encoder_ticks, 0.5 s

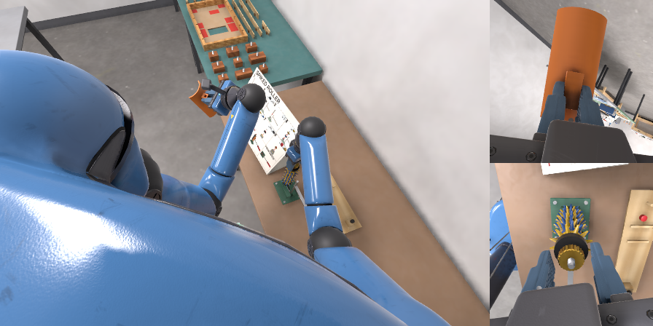R joints -33 24 80 0 -105 -29, 501 57 1013, 0 0 -100, 88 -48 0, 44. L joints 2 8 121 -57 -103 -106, 470 408 1200, 14 82 -56, -95 -5 -32, 17. Torso joints 842. Base. Camera 85 33 1747, 39 23 -89, 51 -86 0
1673,2327,2961,2048,858,1723,44,2065,2144,3423,1401,873,838,17,842,0,0,2048

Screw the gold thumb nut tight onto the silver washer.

1673,2327,2960,2047,858,1722,42,2065,2144,3423,1401,873,838,10,842,0,0,2048
